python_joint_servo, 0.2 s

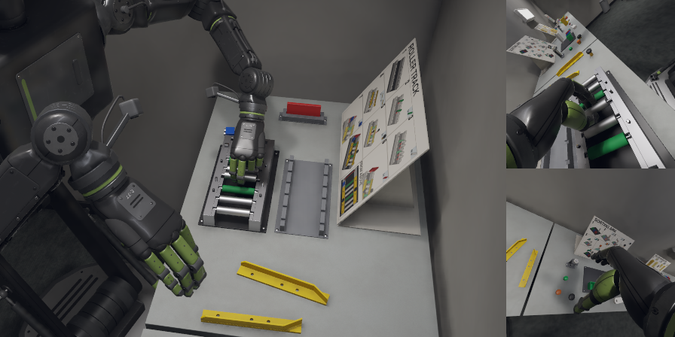R joints 81 49 -48 112 -115 104 -131, 487 -229 373, 0 0 -100, 100 0 0, 96, tips 15 -12 123, 21 106 124, 4 106 125, -13 107 122, -28 104 102. L joints 17 73 -43 114 100 -43 -54, 347 246 53, 2 -10 -99, -33 94 -10, 13, tips 15 -32 124, 24 -61 125, 6 -61 125, -10 -42 56, -22 -42 51. Torso joints 460. Base. Camera 807 -580 991, -33 64 -70, 88 47 1
right.servo_j([1.422, 0.860, -0.839, 1.960, -2.001, 1.811, -2.280])
right.gripper.move(0.096)
right.move_thumb(0.015, -0.012, 0.123)
right.move_index(0.021, 0.106, 0.124)
right.move_middle(0.004, 0.106, 0.125)
right.move_ring(-0.013, 0.107, 0.122)
right.move_little(-0.028, 0.104, 0.102)
left.servo_j([0.304, 1.279, -0.758, 1.986, 1.745, -0.757, -0.945])
left.gripper.move(0.013)
left.move_thumb(0.015, -0.032, 0.124)
left.move_index(0.024, -0.061, 0.125)
left.move_middle(0.006, -0.061, 0.125)
left.move_ring(-0.010, -0.042, 0.056)
left.move_little(-0.022, -0.042, 0.051)
torso.move(0.460)
base.move(0.000, 0.000, 0.000)

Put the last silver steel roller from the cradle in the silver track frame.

left.servo_j([0.299, 1.274, -0.763, 1.981, 1.735, -0.749, -0.945])
left.gripper.move(0.000)
left.move_thumb(0.016, -0.044, 0.120)
left.move_index(0.023, -0.054, 0.123)
left.move_middle(0.006, -0.054, 0.122)
left.move_ring(-0.010, -0.042, 0.057)
